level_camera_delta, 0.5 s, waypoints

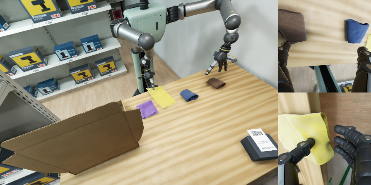R 19 807 763, 21 81 -55, -28 58 76, 36, tips 0 -28 145, 23 26 147, 0 26 147, -23 26 147. L 471 639 713, -21 95 -21, -85 -29 -44, 126, tips 0 75 145, 23 -102 129, 0 -74 147, -23 -102 129. Base. Camera 805, -9 74 66, 99 12 0

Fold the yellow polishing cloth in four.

R502504498502500501543t500477500i500517500m500518500r500517500 L501502499500501500500t500499500i500500500m500500500r500500500 B500500500
